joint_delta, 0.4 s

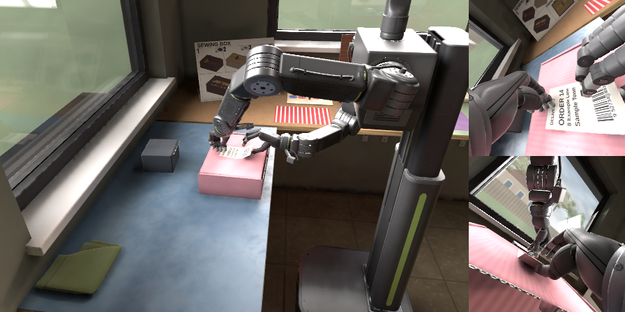R joints 0 13 -55 109 100 60 -95, 449 -8 106, 82 0 -57, 57 -9 82, 21, tips 13 20 105, 18 53 105, 3 53 105, -11 54 102, -23 56 92. L joints 104 11 -143 88 -31 3 143, 535 -11 89, 2 -5 -100, -47 88 -5, 0, tips 11 -56 95, 17 -33 102, 3 -38 102, -10 -41 102, -23 -44 91. Torso joints 728. Base. Camera 295 1093 753, 15 -84 -52, -98 -17 -1

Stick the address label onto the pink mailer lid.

R482504491519487509494496t500504499i499500500m500500500r500500500l500500500 L495501501496498501498500t506487490i499511493m501502499r500499501l500500500 B500500500
